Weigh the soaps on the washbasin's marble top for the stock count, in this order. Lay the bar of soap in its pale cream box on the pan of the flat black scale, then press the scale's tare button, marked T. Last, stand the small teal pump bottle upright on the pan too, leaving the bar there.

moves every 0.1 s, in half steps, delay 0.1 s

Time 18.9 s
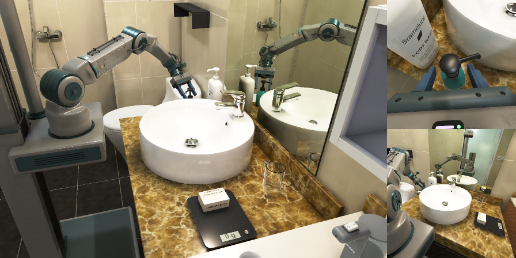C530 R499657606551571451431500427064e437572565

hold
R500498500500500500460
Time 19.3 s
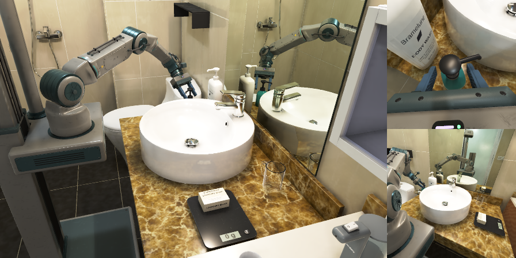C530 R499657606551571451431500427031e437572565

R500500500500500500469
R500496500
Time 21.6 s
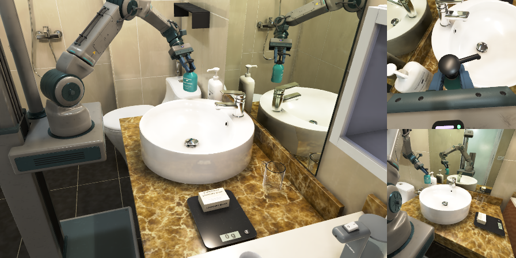C530 R499611579546571446424500435027e433531541

R495498393500518500500
R495500391498518500500
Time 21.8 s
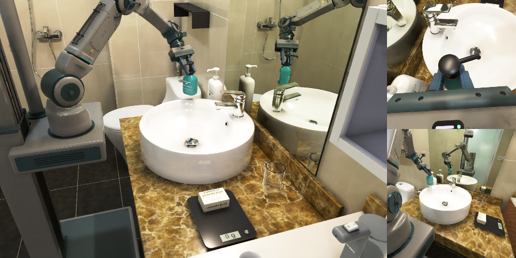C530 R498611567542571444420501440027e433526535

R497502393498518500500
R499502392500518500500e501472449
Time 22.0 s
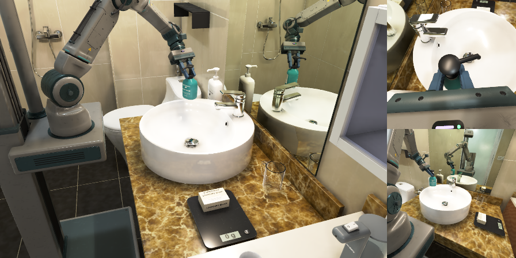C530 R498612555538571441416500446027e432522530

R501500392500520500500
R503500392500520500500
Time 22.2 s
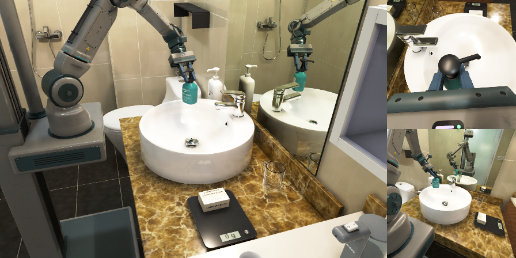C530 R498612543534571438412500452027e432519524

R503502394500518500500
R505502393500518500500
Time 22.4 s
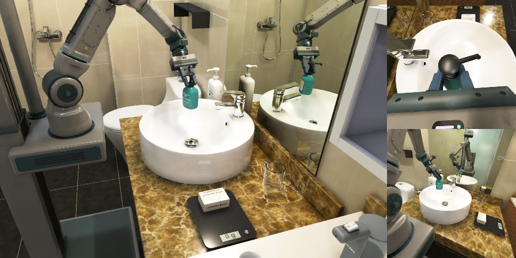C530 R499612532530571436409500458027e432517519

R509500393500518500500
R511500392498518500500
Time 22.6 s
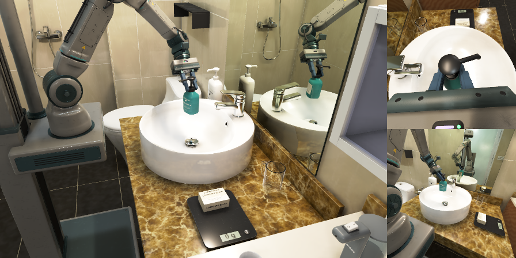C530 R500613520525571434406500465027e432515515

R512502394498518500500
R514502394500518500500
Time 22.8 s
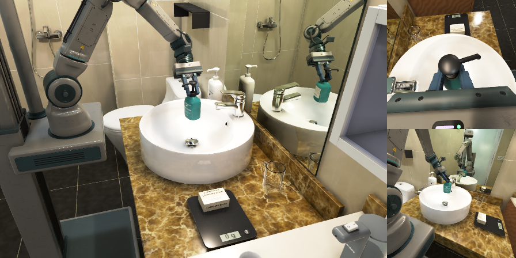C530 R501613508520571432404500471027e432515511

R516500394500518500500
R516500396500518500500
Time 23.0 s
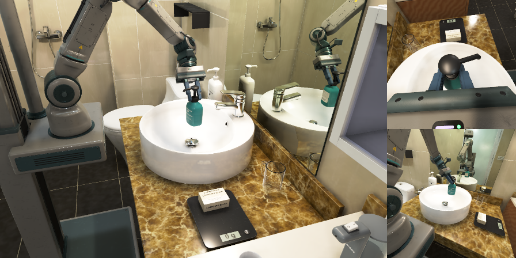C530 R503613497516571431402500478027e433514507

R518502397500516500500
R520502397500516500500
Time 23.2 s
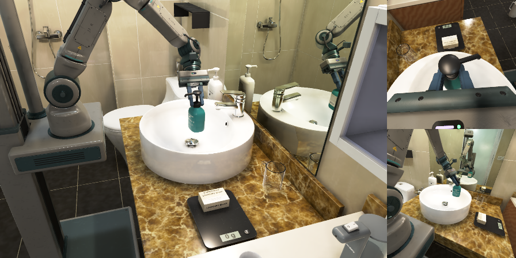C530 R505614485511571430401500484027e435514504

R522500396498518500500
R524500396500518500500
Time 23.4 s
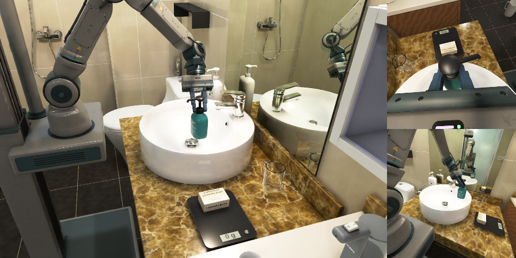C530 R507614474506571430400500491027e437515501

R524502398500518500500
R524500396500518498500
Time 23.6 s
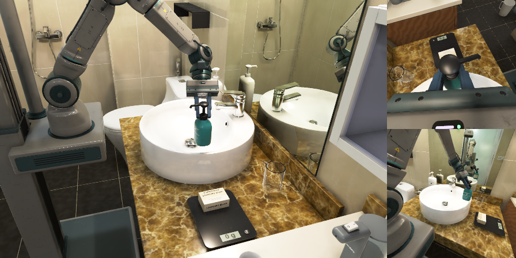C530 R510614463501571430400500498027e441517497

R524502398498518498500
R525504400498516500500
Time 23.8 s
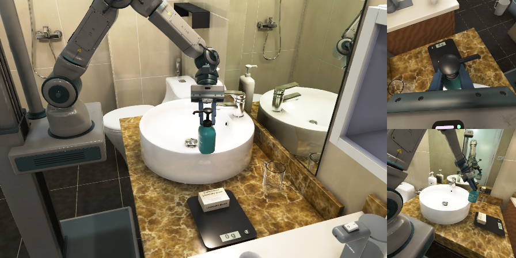C530 R512615452497571430400500505027e444519493

R525508400500516500500
R525516400500516500500
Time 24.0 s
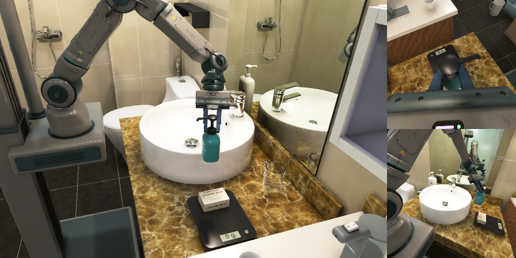C530 R515616441492571430401500511027e449522489

R525526402500516500500
R525542410500514500500
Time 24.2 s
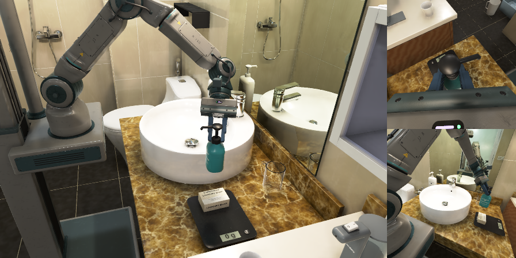C530 R518619430487571431402499517027e454527485

R522556417498510498500
R518572430498508498500
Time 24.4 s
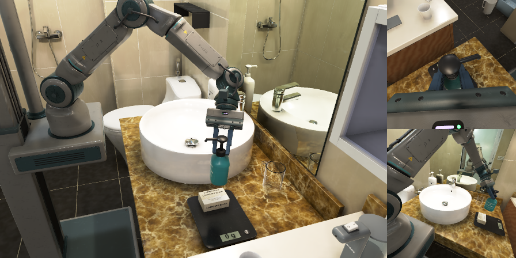C530 R520625421485571431402500522027e459533480

R515582447
R510584466
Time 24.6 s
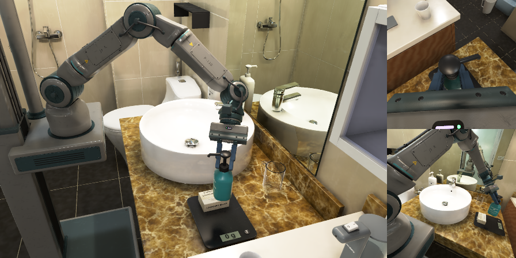C530 R522634414483571431403500524027e464540477

R505578483500500500500
R503564493
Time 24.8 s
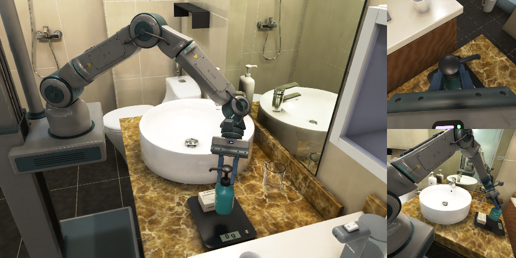C530 R523643412483571431403500524027e468546476

R502550500
R500534502
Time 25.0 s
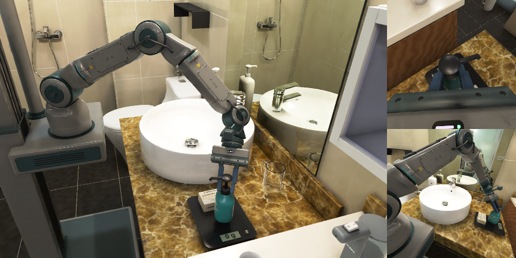C530 R523649411483571431403500524027e470550475

R500522502
R498516500
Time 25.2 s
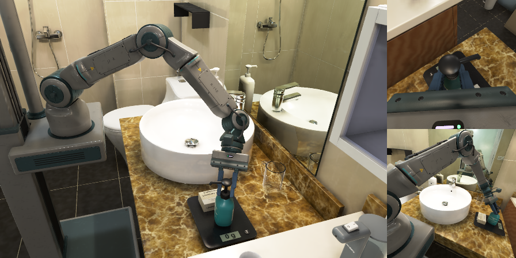C530 R523652412483571431403500524027e471552475

R498510500
R500506502
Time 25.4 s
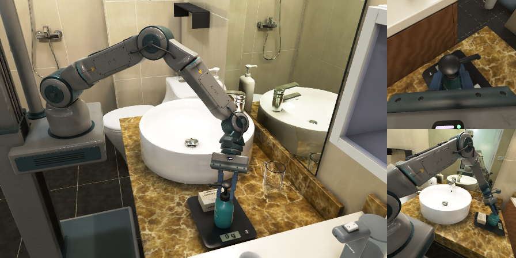C530 R523653412483571431403501524027e471552475

hold
hold
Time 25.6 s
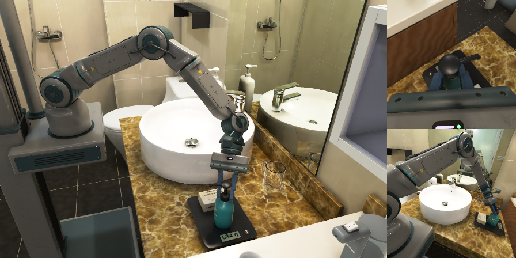C530 R523652412483571431403500524027e471553475

hold
R500500500
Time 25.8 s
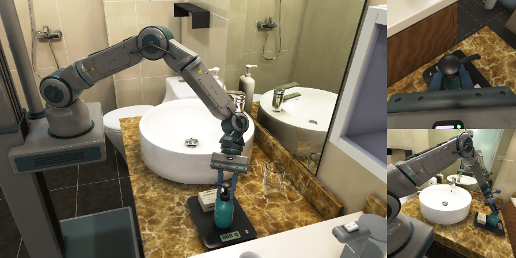C530 R523652412483571431403500524027e471553475

hold
hold
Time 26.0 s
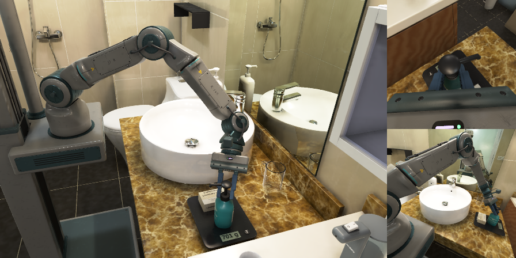C530 R523652411483571431403500524027e471552475

hold
R500498500
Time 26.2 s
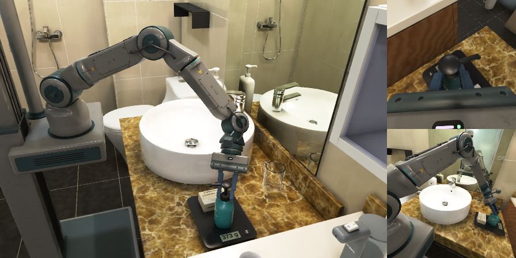C530 R523652412483571431403500524027e471552475

hold
hold
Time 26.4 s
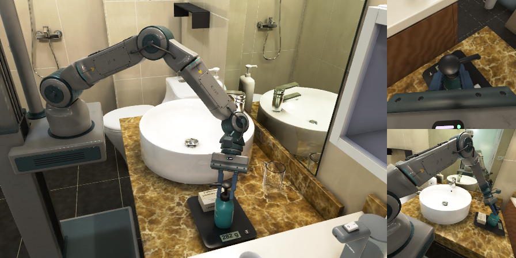C530 R523652411483571431403500524027e471552475

hold
R500500500500500500528
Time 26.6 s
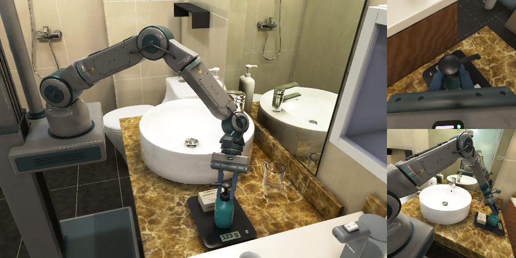C530 R523652411483571431403500524027e471552475

hold
hold
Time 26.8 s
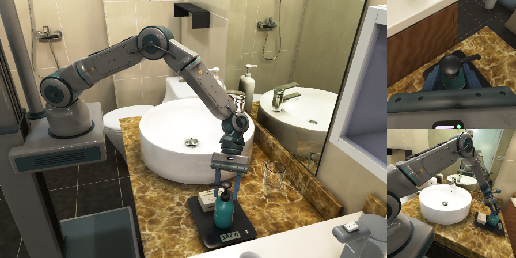C530 R523652411483571431403500524055e471552475

hold
R501496506
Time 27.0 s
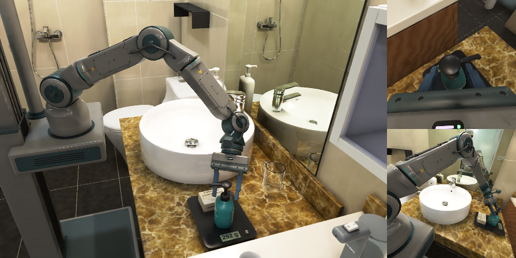C530 R523652411483571431403500524055e471552475

R504486524
R508472543
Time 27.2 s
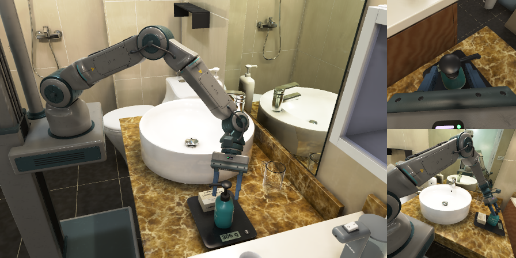C530 R523651413483571431403500524055e471552476

R513452559
R516438564500500500540
